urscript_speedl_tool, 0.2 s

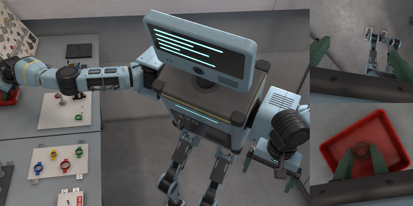R -691 932 1080, -42 90 6, 15 0 99, 32. L 340 707 484, 0 100 0, -85 0 53, 110. Base. Camera 951, 2 66 75, 100 -3 0

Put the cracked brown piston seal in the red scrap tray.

speedl(in_tool([0.003, 0.000, -0.004, 0.00, 0.00, 0.00]), a=5) # right
rq_move(254) # right
speedl(in_tool([0.000, 0.000, 0.000, 0.00, 0.00, 0.00]), a=5) # left
rq_move(0) # left
set_base([0.000, 0.000, 0.00])
